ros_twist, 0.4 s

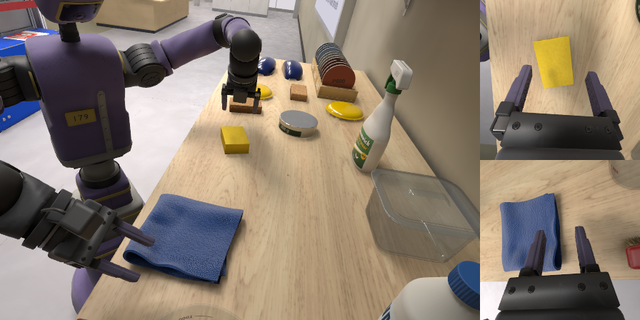R 567 -52 93, 42 65 -63, 63 -71 -31, 37. L 290 320 114, -27 22 -94, 66 76 -1, 68. Camera 808 -100 423, -62 53 -58, 59 80 10

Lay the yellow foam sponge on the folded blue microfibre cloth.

right_twist: {linear: {x: -0.090, y: -0.111, z: 0.097}, angular: {x: -0.36, y: -0.15, z: 0.03}}
right_gripper: {position: 0.043}
left_twist: {linear: {x: -0.010, y: -0.027, z: -0.038}, angular: {x: -0.06, y: -0.09, z: 0.61}}
left_gripper: {position: 0.068}
